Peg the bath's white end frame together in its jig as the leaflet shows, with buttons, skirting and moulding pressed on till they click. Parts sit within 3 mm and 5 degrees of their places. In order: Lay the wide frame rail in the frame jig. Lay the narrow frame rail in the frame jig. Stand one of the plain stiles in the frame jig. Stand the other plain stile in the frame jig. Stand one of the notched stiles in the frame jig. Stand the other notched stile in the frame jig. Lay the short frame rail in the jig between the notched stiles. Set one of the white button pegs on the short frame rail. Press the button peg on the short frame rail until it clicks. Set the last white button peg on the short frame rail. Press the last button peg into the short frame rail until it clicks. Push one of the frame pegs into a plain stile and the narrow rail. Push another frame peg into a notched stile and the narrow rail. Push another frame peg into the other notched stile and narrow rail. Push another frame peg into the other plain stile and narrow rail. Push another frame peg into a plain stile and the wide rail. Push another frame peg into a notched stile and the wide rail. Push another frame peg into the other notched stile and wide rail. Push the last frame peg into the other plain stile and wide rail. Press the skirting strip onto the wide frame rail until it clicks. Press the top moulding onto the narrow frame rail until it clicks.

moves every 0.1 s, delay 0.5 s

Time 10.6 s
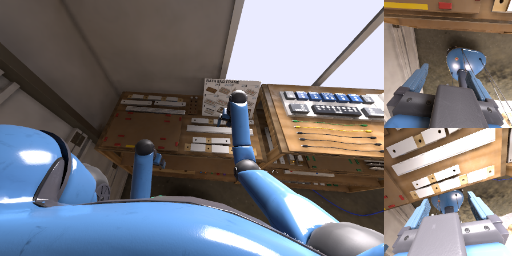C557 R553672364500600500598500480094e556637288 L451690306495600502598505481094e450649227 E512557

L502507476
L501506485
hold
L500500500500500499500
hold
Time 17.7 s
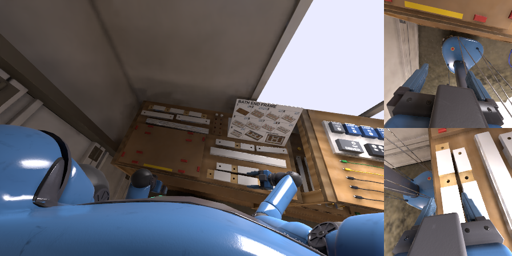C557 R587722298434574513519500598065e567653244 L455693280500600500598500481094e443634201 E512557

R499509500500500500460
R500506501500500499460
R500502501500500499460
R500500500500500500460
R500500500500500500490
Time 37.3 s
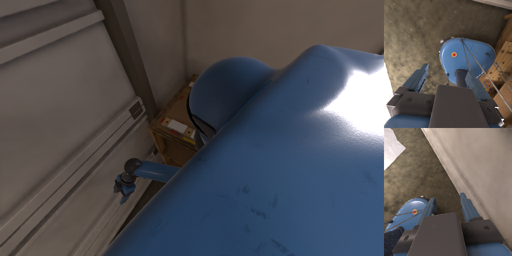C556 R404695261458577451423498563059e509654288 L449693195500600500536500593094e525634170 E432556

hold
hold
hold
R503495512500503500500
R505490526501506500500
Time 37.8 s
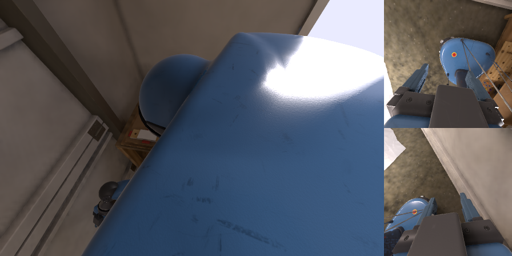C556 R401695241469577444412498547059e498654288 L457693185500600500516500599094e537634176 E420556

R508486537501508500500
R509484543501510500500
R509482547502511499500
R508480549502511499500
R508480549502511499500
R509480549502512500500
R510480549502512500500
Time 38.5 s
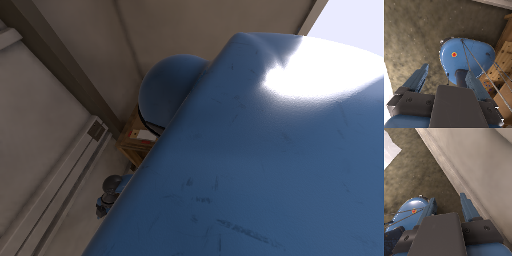C556 R403690254464577448416497555059e505654289 L457693185500600500516500599094e537634176 E420556

R510481549501511499500
R510481549501511499500
R509481549502511499500
R510481549503512499500
R510481549502512499500
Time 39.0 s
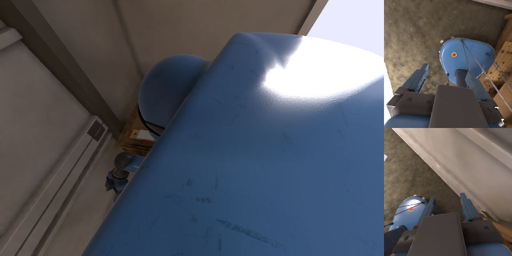C556 R408679281454579459430496572059e510653285 L458693185500600500516500599094e537634176 E420556

R510481550502511499500
R510481550502511499500
R510482551502512499500
R511485552503512500500
R512489552503511500500
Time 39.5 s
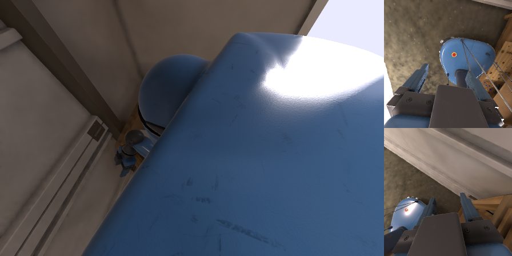C556 R414669307447580472447495585059e505654284 L458693185500600500516500599094e537634176 E420556

R512491553503511499500
R512491554503512499500
R512492554503511499500
R513492553503510499500
R513492552502509499500
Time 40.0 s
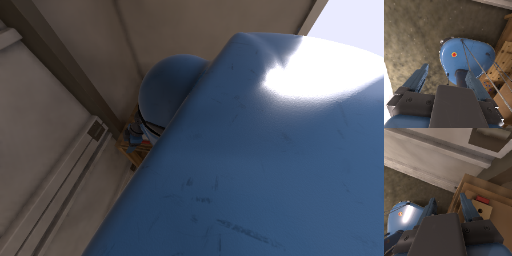C556 R419659335443581487466492594059e496654292 L458693185500600500516500599094e537634176 E420556

R513494551501508499500
R515496550501506499500
R517498549500505499500
R519500549500505499500
R522500547500504499500
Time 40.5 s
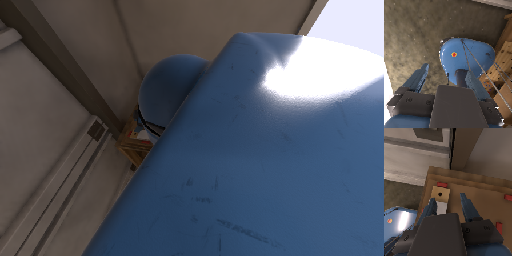C556 R426655364443582502485488598059e490652307 L457693185500600500516500599094e537634176 E420556

R524500545499503499500
R526500544499503499500
R529501545499504499500
R531501544500504499500
R532500541500503498500
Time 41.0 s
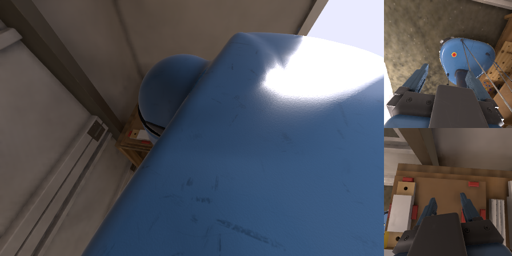C556 R435654391445583507495488599059e488646324 L457693185500600500516500599094e537634176 E420556

R532500541500503498500
R532500542500504499500
R531501541500504499500
R531502541500504499500
R533502541500504499500
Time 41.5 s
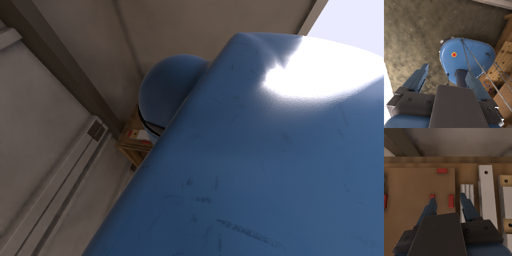C556 R451654416446584508501491600059e492637341 L457693185500600500516500599094e537634176 E420556

R534502540500504498500
R530503538501503498500
R526505534501503499500
R521507526501503499500
R515508518501503499500
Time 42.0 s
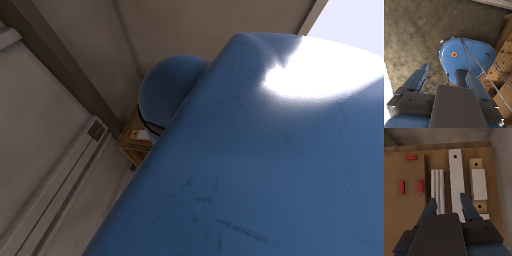C556 R468655439448585510507492599059e499623357 L457693185500600500516500599094e537634176 E420556

R508506509500502499500
hold
hold
hold
L500500500
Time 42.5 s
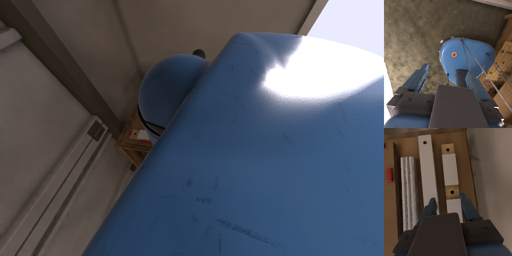C556 R482658456451586513512492599059e505604369 L457693185500600500516500599094e537634175 E420556

hold
R499500501
hold
R499499500
hold
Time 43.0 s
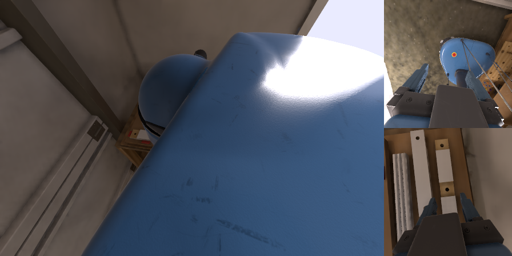C556 R484659458451586514513492599059e506603370 L457693185500600500516500599094e537634175 E420556

hold
R507510497500503500500
R513519494501505499500
R511522496
R505519500500501500500
R501514501
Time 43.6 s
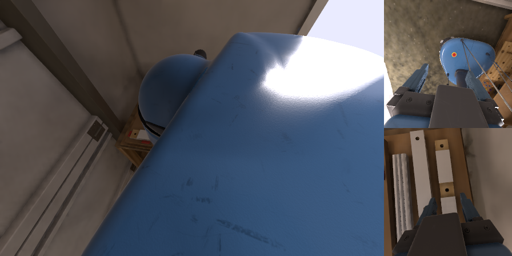C556 R483659458451586514513492599059e505603370 L457693185500600500516500599094e537634175 E420556

R500509501500500500460
R500505501500500500460
R500502501500500500460
R500501500500500500460
R500500500500500500490
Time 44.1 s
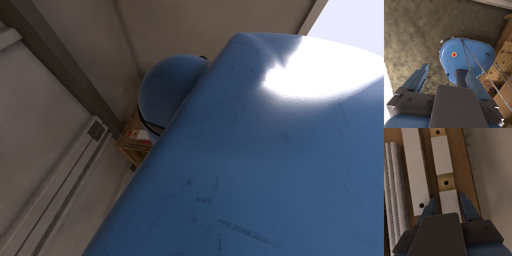C556 R487668457453587517518491598059e507606369 L457693185500600500516500599094e537634175 E420556

R500501500500500500490
R500501500500500500490
hold
hold
hold
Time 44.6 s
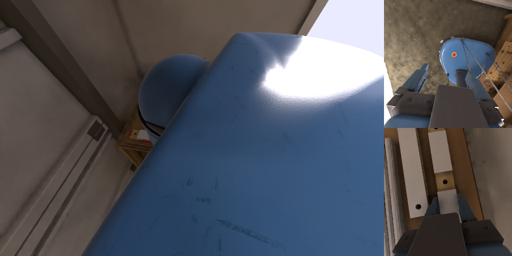C556 R487670457452586516518491598045e507604370 L457693185500600500516500599094e537634176 E420556

hold
R500499500 L500497500
R500492500e499495498 L500491500e500491500
R500483500e499485499 L500483500e500482500
R500475500e499480499 L500478500e500478500
R500473499e499482498 L500476499e500479500
R500474500e500482499 L500477499e500480500
R500480500e500480500 L500482500e500481500
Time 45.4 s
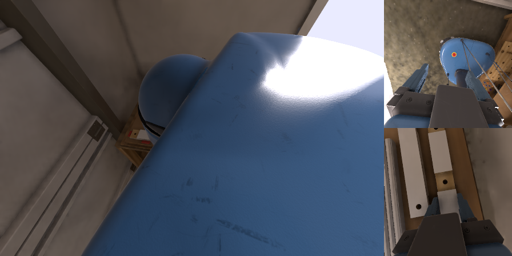C556 R487670457452586516518492598045e507604369 L457692185500600500516500599094e537634175 E420556

R500489500e500480502 L500490500e500483500
hold
R501499500500500499500
hold
hold
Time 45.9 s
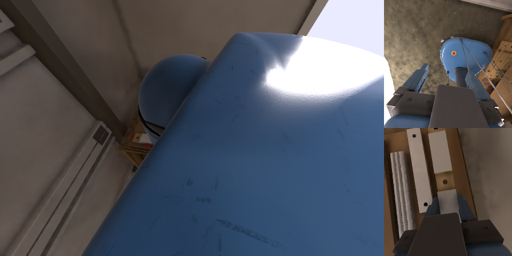C556 R487669457452586516518491598045e507605369 L457691185500600500516500599094e537634175 E420556

R499498498
R498498490
R497498481
R495499473499499501500
R493499464
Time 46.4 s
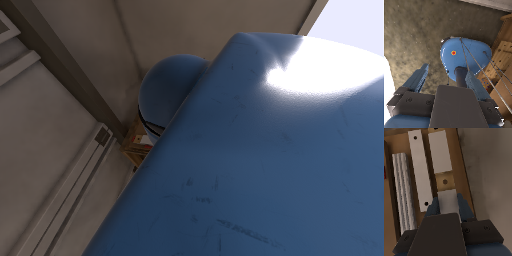C556 R487671457453587516518491598045e507604369 L457693185500600500516500599094e537634175 E420556

R492499456498499502500
R490499451
R490499450498499501500
R489499448497499501500
R490499447497499502500
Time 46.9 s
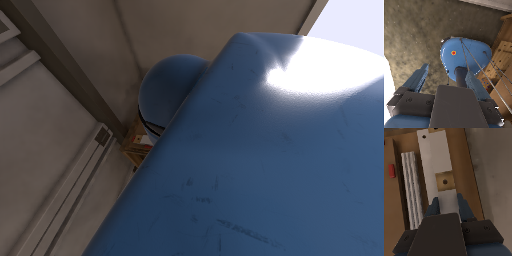C556 R485670445453587516518492598045e505623356 L457693185500600500516500599094e537634175 E420556

R491501451498499502500
R492503457498499502500
R494506466497499501500
R496508476498499501500
R497506488499499501500
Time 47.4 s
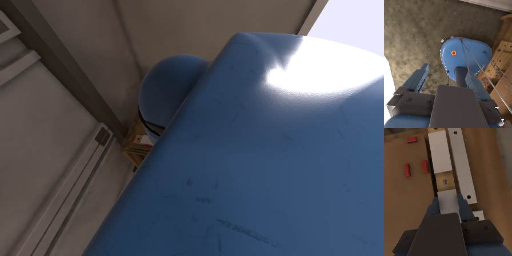C556 R480670418451586512517496598045e503642334 L457693185500600500516500599094e537634175 E420556

hold
hold
hold
R500504501505500498500
R500509502510500497500
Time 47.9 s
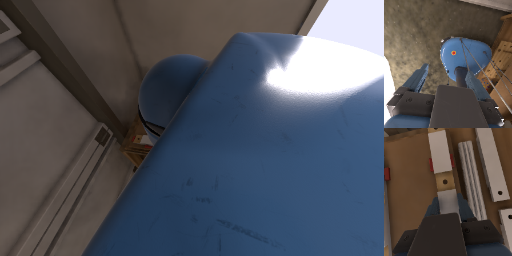C556 R477673401448585509516499599045e501648320 L457693185500600500516500599094e537634175 E420556

R499510501508500498500
R500508500505500499500
R502505499
R504502499
R503502500499500499500
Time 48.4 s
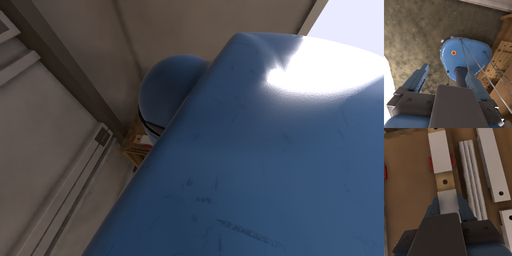C556 R477676402450585515516492598045e501649317 L457693185500600500516500599094e537634175 E420556

R501502499
R499501497500500499500
R498501496
R498502498495500501500
R499503500491500501500
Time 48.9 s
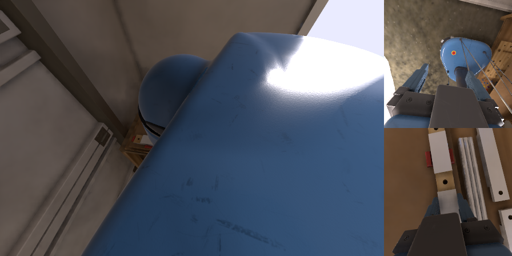C556 R478679402452586518515488598045e501650314 L457693185500600500516500599094e537634175 E420556

R500503501493499501500
R500503501496499500500
R499502501499500500500
R499502501500500500500
hold
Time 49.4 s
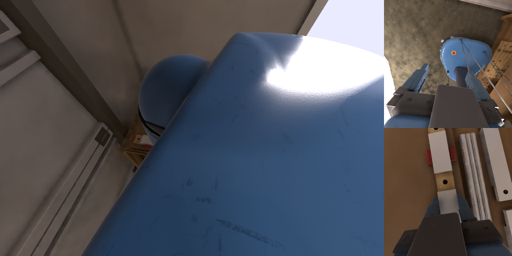C556 R477680401452587513516495599045e501650317 L457693185500600500516500599094e537634176 E420556

hold
R499503501500500500514
R499502501500500500512
hold
hold
hold
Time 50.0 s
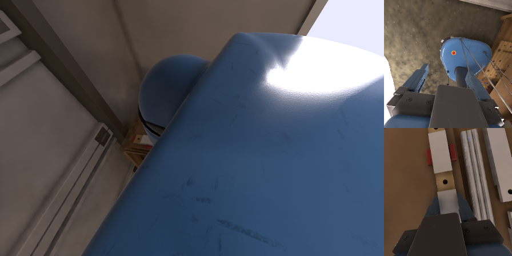C556 R478681402451587510515498599044e501649319 L457693185500600500516500599094e537634176 E420556

hold
hold
hold
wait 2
R501500500
hold
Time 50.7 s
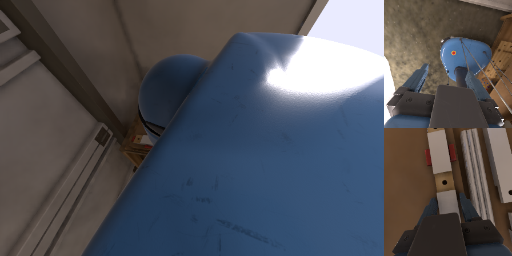C556 R477681401451587510515498599056e501649318 L457693185500600500516500599094e537634175 E420556

hold
hold
R500488500
R502478502
R512478513500500497500
R523484524499500494500
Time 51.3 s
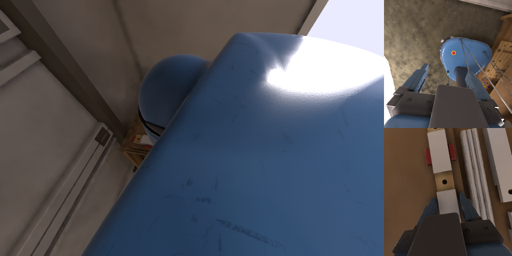C556 R478681401451587510515498599056e501649318 L457693185500600500516500599094e537634176 E420556

R530490531499500494500
R533496533499500494500
R534499533499500494500
R534499532499500494500
R534500532499500494500
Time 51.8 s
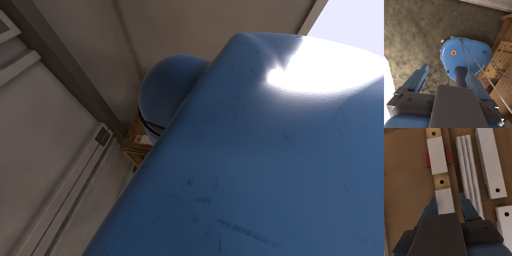C556 R483673407455589509515497599056e502646326 L457693185500600500516500599094e537634176 E420556

R534501532499501494500
R531502529499501495500
R527504525499500495500
R521506520499500495500
R515506514499500495500
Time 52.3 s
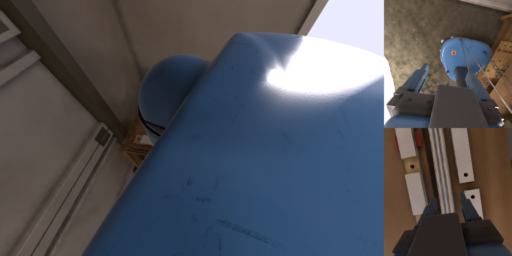C556 R501672425465593507515498599056e509634344 L457693185500600500516500599094e537634176 E420556

R508504507
hold
hold
hold
hold
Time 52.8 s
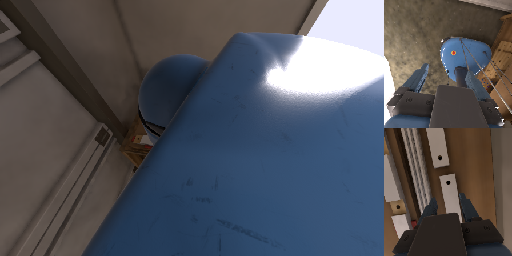C556 R515674438474596504515500599056e513621357 L457693185500600500516500599094e537634175 E420556

hold
R499500501
hold
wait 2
R500510497500500499500
R501520496
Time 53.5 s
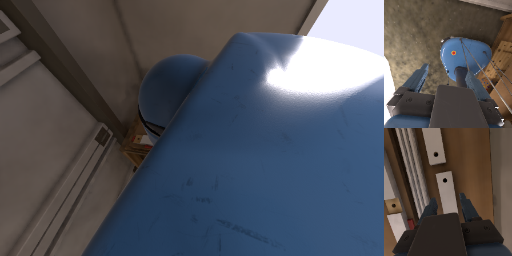C556 R515675438474596504515500599056e514621358 L457693185500600500516500599094e537634175 E420556

R500522497
R500518499500501500500
R500514499
R500510499500500500460
R500506500500500500460
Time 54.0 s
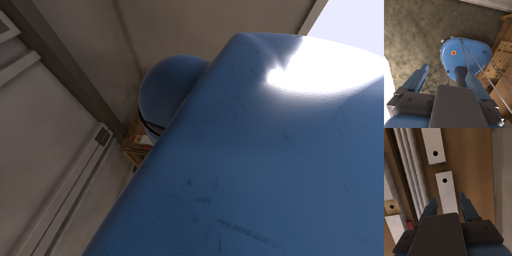C556 R515679438475597504515500599056e513622357 L457693185500600500516500599094e537634176 E420556

R500503500500500500460
R500501499500500500490
R500501499500500500490
R500501499499500500490
R500500499499500500490
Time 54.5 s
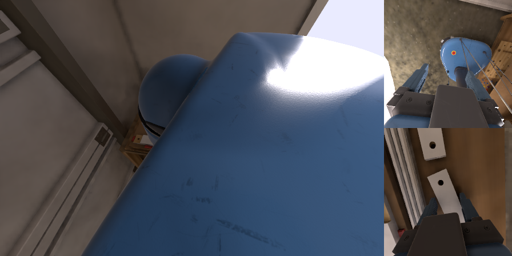C556 R515686437475597504515499599053e513621357 L457693185500600500516500599094e537634176 E420556

hold
hold
hold
hold
hold
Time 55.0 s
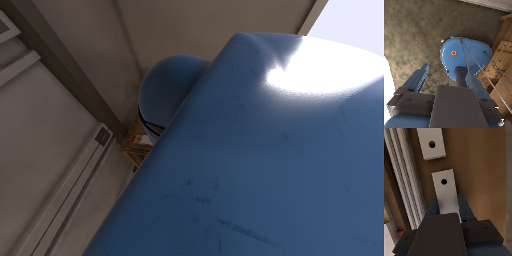C556 R515686437475597504515500599045e513621357 L457693185500600500516500599094e537634175 E420556

hold
R500488500
R498475498500501500500
R486471494501506499500
R472475488500511500500
R464484485500514500500
R462492484500516500500
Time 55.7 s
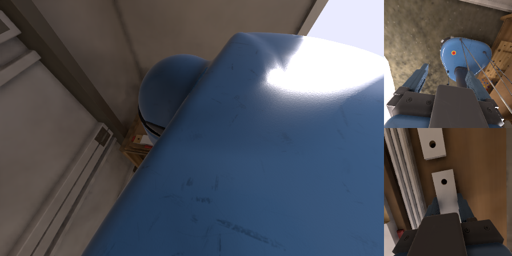C556 R515685437474597504515500599044e513621357 L457693185500600500516500599094e537634175 E420556

R462497483499517501500
R463498484499517501500
R464498484500518500500
R466498484500518500500
R465499484500517500500
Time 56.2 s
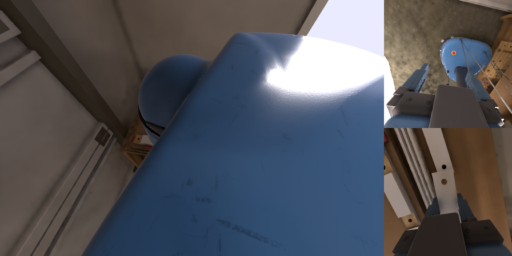C556 R501674431477597510536499593044e506633347 L457693185500600500516500599094e537634176 E420556

R464500485500517500500
R464499485500517501500
R465499485500517501500
R465500484500517500500
R464500484500517500500
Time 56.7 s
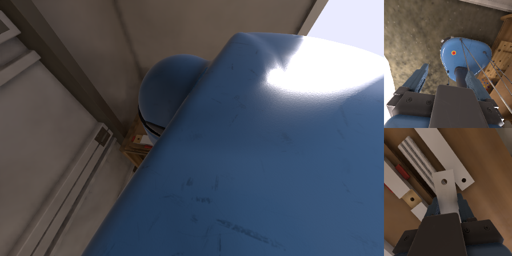C556 R481673422481597517565500576044e496641336 L457693185500600500516500599094e537634175 E420556

R464500484500517500500
R464499485499517500500
R464499485499517500500
R465497484500517501500
R467496483500517501500
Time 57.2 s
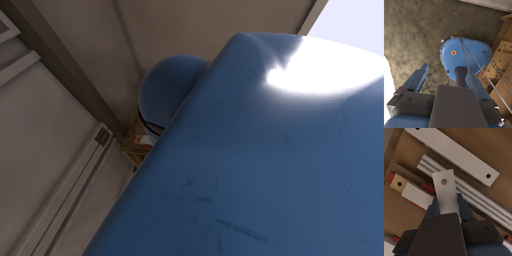C556 R461673413487596523586500550044e488645327 L457693185500600500516500599094e537634175 E420556

R468495483500518500500
R469497484500518500500
R470500485499517500500
R476503489499516500500
R482506492500514500500
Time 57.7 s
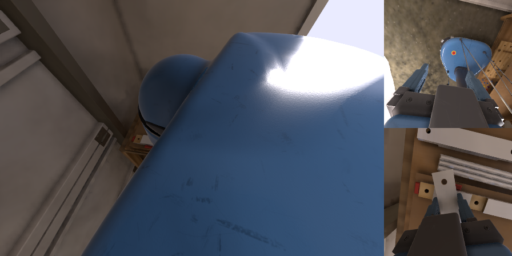C556 R442672404495596526598500519044e480645323 L457693185500600500516500599094e537634175 E420556

R491505495500508501500
hold
R500499500
hold
R500500500
